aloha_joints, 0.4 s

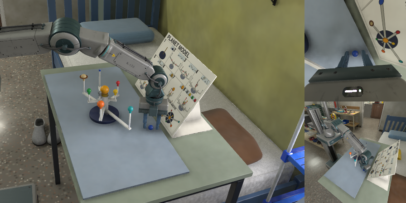R joints 17 73 14 52 -16 57 -75, 730 -136 28, 0 0 -100, 94 -33 0, 39. Torso joints 583. Base. Camera 327 -1138 865, 31 77 -56, 95 -31 9
[0.304, 1.266, 0.248, 0.908, -0.285, 0.999, -1.305, 0.35, 0.583, 0.000, 0.000, 0.000]

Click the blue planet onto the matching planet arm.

[0.304, 1.272, 0.247, 0.909, -0.286, 0.992, -1.305, 0.35, 0.583, 0.000, 0.000, 0.000]
